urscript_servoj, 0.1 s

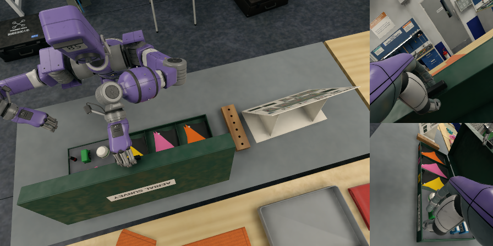R joints 120 86 -43 123 127 -88 -17, 358 -257 212, 0 0 -100, 42 91 0, 18, tips 15 30 124, 21 63 125, 4 63 125, -13 63 122. L joints 153 29 -77 90 60 -85 59, 640 74 348, 40 0 -92, -92 0 -40, 25, tips 15 -27 124, 21 -67 125, 4 -67 125, -13 -68 121. Torso joints 257. Base. Camera 840 241 1022, -37 8 -93, 27 96 -2
servoj([2.0922, 1.5037, -0.7569, 2.1496, 2.2082, -1.5275, -0.3053]) # right
rq_move(208) # right
set_thumb([0.015, 0.030, 0.124]) # right
set_index([0.021, 0.063, 0.125]) # right
set_middle([0.004, 0.063, 0.125]) # right
set_ring([-0.013, 0.063, 0.122]) # right
servoj([2.6641, 0.5115, -1.3445, 1.5765, 1.0521, -1.4855, 1.0251]) # left
rq_move(188) # left
set_thumb([0.015, -0.027, 0.124]) # left
set_index([0.021, -0.067, 0.125]) # left
set_middle([0.004, -0.067, 0.125]) # left
set_ring([-0.013, -0.068, 0.121]) # left
set_torso([0.257])
set_base([0.000, 0.000, 0.0000])

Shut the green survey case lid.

servoj([2.0937, 1.5019, -0.7555, 2.1470, 2.2088, -1.5305, -0.3046]) # right
set_thumb([0.015, 0.030, 0.125]) # right
set_index([0.021, 0.064, 0.126]) # right
servoj([2.6493, 0.5021, -1.3455, 1.5213, 1.0364, -1.4508, 0.9884]) # left
rq_move(189) # left
set_index([0.021, -0.066, 0.126]) # left
set_ring([-0.013, -0.067, 0.121]) # left
set_base([-0.014, -0.004, 0.0017])
